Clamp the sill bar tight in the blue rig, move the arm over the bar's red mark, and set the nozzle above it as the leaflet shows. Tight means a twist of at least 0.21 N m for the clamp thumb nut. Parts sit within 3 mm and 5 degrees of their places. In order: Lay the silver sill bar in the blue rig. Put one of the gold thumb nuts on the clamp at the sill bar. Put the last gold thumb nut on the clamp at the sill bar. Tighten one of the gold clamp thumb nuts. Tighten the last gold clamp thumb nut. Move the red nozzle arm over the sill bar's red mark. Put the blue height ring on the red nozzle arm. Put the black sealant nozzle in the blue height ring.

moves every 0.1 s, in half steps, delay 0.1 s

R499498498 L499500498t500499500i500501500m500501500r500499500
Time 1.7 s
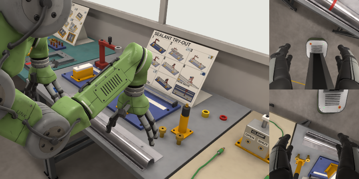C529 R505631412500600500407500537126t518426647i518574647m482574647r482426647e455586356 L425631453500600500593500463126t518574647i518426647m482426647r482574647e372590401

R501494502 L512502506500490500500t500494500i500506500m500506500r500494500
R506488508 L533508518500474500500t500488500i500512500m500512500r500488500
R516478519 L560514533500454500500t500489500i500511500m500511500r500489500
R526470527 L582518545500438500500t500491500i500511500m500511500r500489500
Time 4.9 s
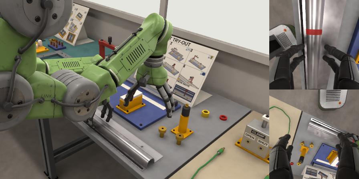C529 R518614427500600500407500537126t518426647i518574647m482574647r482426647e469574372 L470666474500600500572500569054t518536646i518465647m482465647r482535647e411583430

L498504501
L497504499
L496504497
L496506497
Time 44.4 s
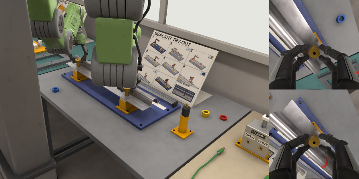C529 R499640503500600500402500481027t519479647i518522647m482521646r482478647e495580426 L431640576500600500403500475027t519522646i518479646m482478646r482522647e430589500

R501498497500388500500 L498498496500388500500
R501500497500388500500 L499496498500388500500
R501502497500388500500 L500498496500388500500
R501498497502388499500 L501498497500388500500
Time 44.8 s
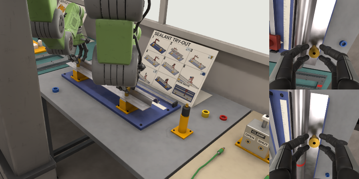C529 R500640503500600499446499416027t519479647i518522647m482521646r482478647e495583426 L431640576501600499451500413027t519522646i518479646m482478646r482522647e430590500

R498498496502388499500 L501498497500388500500
R497500495500388500500 L499498498501388502500
R498498496500396500500 L499498498501394502500
R499498498500432500500 L501498497502432499500
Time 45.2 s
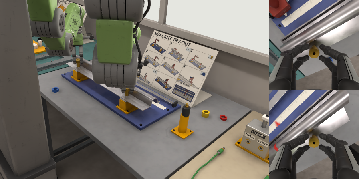C529 R499640503500600500531500405027t519479647i518522647m482521646r482478647e495585426 L431640576500600500538500407027t519522646i518479646m482478646r482522647e430592500

L500498496502474499500
hold
hold
hold
R501498497
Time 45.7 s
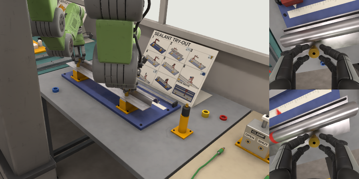C529 R499640503500600499542499409027t519479647i518522647m482521646r482478647e495585426 L431640576500600501548500412027t519522646i518479646m482478646r482522647e430592499

R501500497 L501500497
R501502497 L501502497
L500502496
hold
hold
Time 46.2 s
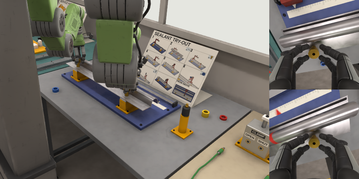C529 R500640503500600499542499409027t519479647i518522647m482521646r482478647e495585426 L431641576500600501548500412027t519522646i518479646m482478646r482522647e430592499

hold
Rt500505500i500496500m500496500r500505500 Lt500496500i500504500m500504500r500494499
R498500496500502500500t500506500i500490500m500491500r500510500 L501498497500502500500t500490500i500509500m500510500r500489499
R498500496500504500500t500506500i500493500m500491500r500507500 L499498498500504500500t500498500i500502500m500503500r500496499
R500498496500506500500t500506500i500495500m500495500r500506500 L499498498500506500500t500495498i500508497m500509497r500491497
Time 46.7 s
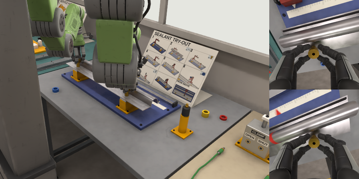C529 R499641503500600499540499409014t519484647i518515647m482514646r482485647e495585426 L431641576500600500547500412015t519515646i518484646m482484647r482515646e430592499

R501498497502508499500t500502499i500498499r500503499 L499498498500508500500t500496500i500503500m500500499r500497500
R501498497502512499500t500506498i500492497m500493497r500508497 L501498497500514500500t500497501m500499501
R499498498500524500500t500508496i500487495m500488495r500513495 L501496497500524500500t500498501i500501501r500503501
R499498498500538500500t500506498i500491497m500491497r500510497 L501498497500538500500t500499499i500502499m500503499r500497499
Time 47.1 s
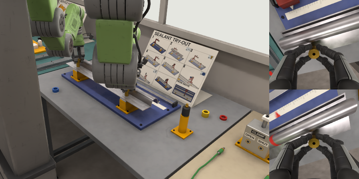C529 R499641503500600500531499405005t519489646i518510645m482510645r482489646e495585426 L431641576500600500537500407009t519512647i518487646m482484647r482514646e430592500

R499496498501564502500t499506498i500491497m500492497r500511496 L501498497500564500500t500495497i500508496m500510496r500491496
R499496498501590502500r500509496 L501498497500590500500t500492496i500513494m500515494r500484493
R498496496500604500500t499506497i500490496m500491496r500510495 L501498497500604500500t500494497i500511495m500513495r500486494
R498496496500608500500t500507497i500489495m500489495r500511495 L501496497500608500500t500494498i500511496m500513495r500485494
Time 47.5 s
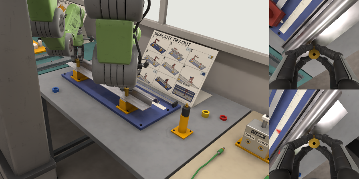C529 R499641503500600500473500404004t519489646i518510646m482510646r482490646e495584426 L431641576500600500480500402001t519508644i518491644m482488645r482513646e430591500

R498496496500606500500i500489495r500512495 L501496497500606500500t500495498
R499496498500608500500t500509496i500488495m500488495r500513494 L501496497500608500500
R501496497500606500500e499492503 L499496498502606499500
R500496496500606500500m500489495 L499496498502606499500
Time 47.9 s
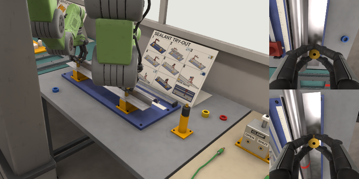C529 R499641503500600500414500449003t519490646i518509645m482509645r482490646e495582426 L431641576500600500418500443000t519508644i518492644m482489645r482513646e430590499

R500496496500608500500 L499496498500608500500
R500496496500608500500t499507497i500489495m500490496 L500496500500608500500
R500496496500606500500 L500496500500606500500
R500496496500606500500 L500496500500608500500
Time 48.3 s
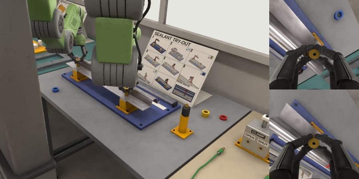C529 R499641503499600500401499514003t519490646i518509646m482510645r482490646e495580425 L431641576500600499400500507000t519508644i518492644m482489645r482513646e430589499

R500498496500606500500i500490496r500511495 L502496499502608499500
R501498497500608500500e500492504 L502496499502606499500
R499498498500608500500 L502496499502606499500e502496504
R498498496500606500500 L502498499500608500500
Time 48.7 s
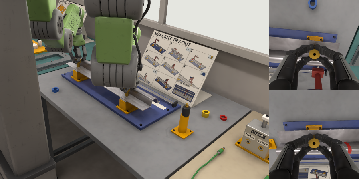C529 R499641503500600500447500585003t519490646i518509646m482510645r482490646e495578426 L431641575500600499441500580000t519508644i518492644m482489645r482513646e430587499

R500498496500606500500t500506497m500491496 L502498499500608500500
R498498496500606500500i500491495 L504498498500608500500
R498498496500608500500r500510495 L504496498502606499500
R498498496500608500500i500490495r500511495 L503496496502606499500
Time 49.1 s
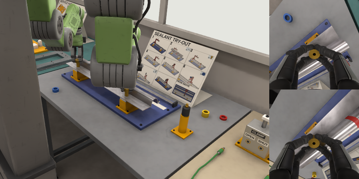C529 R499641503500600500520500598003t519490645i518509645m482510645r482490646e495575426 L431641576499600500513500599000t519507644i518492645m482489645r482512646e430586499

R500496496500608500500t499507497i500488495m500489495r500513494 L503496496500608500500
R500496496501606502500t499508497i500487495m500488495r500514494 L505496497500608500500
R500498496502606499500i500487494 L505496496500606500500
R500496496502608499500e499492503 L505496496500608500500
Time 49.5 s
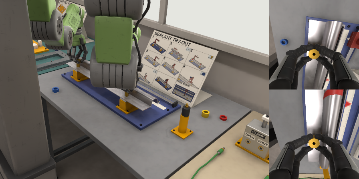C529 R499641503500600500583500556003t519490645i518509645m482510645r482490646e495572426 L431641576499600500578501562000t519507644i518492645m482489645r482512646e430584498

R500496496500608500500 L505498496500608500500
R500496496501606502500t500507497i500489495m500489496r500512495 L504496494499606498500
R498496496500606500500 L504496494499606498500
R498498496500606500500t499506497i500490495m500491496r500510495 L502498495499604498500i500510495
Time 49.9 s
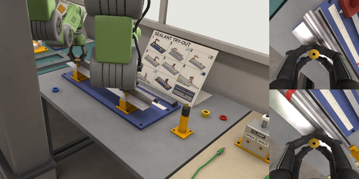C529 R499641503500600500600500493003t519490646i518509645m482510646r482490646e495570426 L431641576499600500600501500000t519507644i518491645m482488645r482512646e430582498

R498496496500608500500t499505497i500491496m500492496 L501498493502588499500
R498496496502600499500t499504498r500509496 L501498493502566499500
R498496496502564499500t499506498i500490496m500491496 L501498493500538500500
R498496496500526500500t499508497i500488494m500488495r500512494
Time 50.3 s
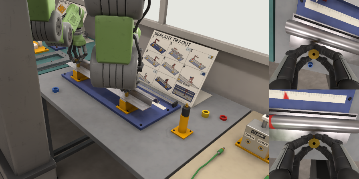C529 R499641503500600500568500427004t519490645i518510645m482510645r482490646e495566426 L431641576500600501583500444000t519507644i518491644m482488645r482511646e430580498

Ri500487494m500487495r500513494
Rm500488495
Rt500506497i500490495m500491496r500510495 L500496496500500500500
hold
Rm500490496
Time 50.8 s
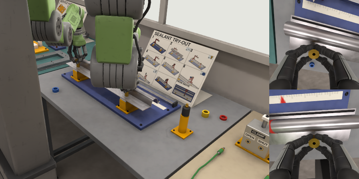C529 R499641503500600500566500425003t519490645i518510645m482510646r482491646e495566426 L431641576500600500582500443000t519507644i518491644m482488645r482511646e430580498

hold
R500492496 L500498496500500500500
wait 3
Rt499505498i500490496m500491497
R499494498t499503499i500495498m500496498r500505498 L500496496500498500500t499499499i500507497m500509496r500489495
R501496497502498499500t500499500i500501500m500500499r500499500 L500496496500494500500t499505501i500498500m500501499r500498499
